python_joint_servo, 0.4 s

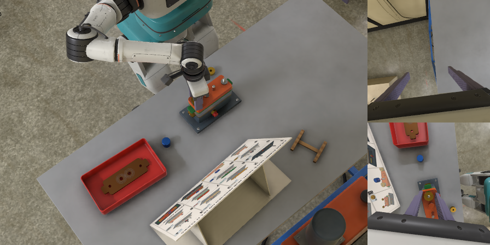R joints 138 43 -127 103 -57 83 159, 433 -233 1040, 0 0 -100, -93 38 0, 41. L joints -35 134 26 72 129 -86 4, 493 453 1059, 0 0 -100, 0 -100 0, 128. Torso joints 330. Base. Camera 1082 -727 2562, -36 24 -90, 65 76 -6
right.servo_j([2.414, 0.750, -2.214, 1.803, -1.003, 1.450, 2.777])
right.gripper.move(0.041)
left.servo_j([-0.612, 2.344, 0.450, 1.254, 2.248, -1.499, 0.067])
left.gripper.move(0.128)
torso.move(0.330)
base.move(0.000, 0.000, 0.000)

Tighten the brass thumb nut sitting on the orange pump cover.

right.servo_j([2.404, 0.756, -2.202, 1.806, -1.012, 1.454, 2.717])
